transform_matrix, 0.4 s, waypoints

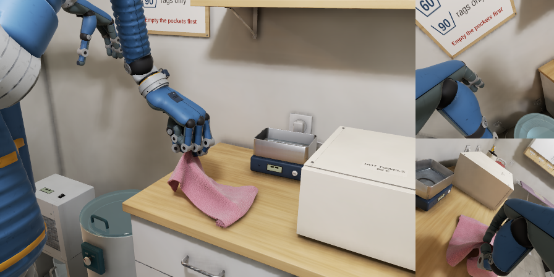R 564 -303 130, 0 -5 -100, 0 -100 5, 0, tips 30 62 175, 33 90 177, 11 72 101, -19 69 90. L 704 193 372, 0 0 -100, -100 0 0, 154, tips 26 17 196, 37 -167 198, 7 -168 200, -22 -169 194. Camera -318 -928 600, 79 50 -36, 53 -85 -1
right matrix: 1.000 -0.001 0.004 0.564 -0.001 -0.999 -0.052 -0.303 0.004 0.052 -0.999 0.130; gripper: 0.000; thumb: 0.030 0.062 0.175; index: 0.033 0.090 0.177; middle: 0.011 0.072 0.101; ring: -0.019 0.069 0.090
left matrix: 0.001 -1.000 -0.002 0.704 -1.000 -0.001 0.000 0.193 0.000 0.002 -1.000 0.372; gripper: 0.154; thumb: 0.026 0.017 0.196; index: 0.037 -0.167 0.198; middle: 0.007 -0.168 0.200; ring: -0.022 -0.169 0.194

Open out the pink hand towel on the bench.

right matrix: 1.000 -0.001 -0.002 0.565 -0.001 -1.000 -0.010 -0.295 -0.002 0.010 -1.000 0.130; thumb: 0.031 0.071 0.172; index: 0.034 0.083 0.174
left matrix: 0.000 -1.000 -0.001 0.704 -1.000 0.000 0.001 0.193 -0.001 0.001 -1.000 0.372
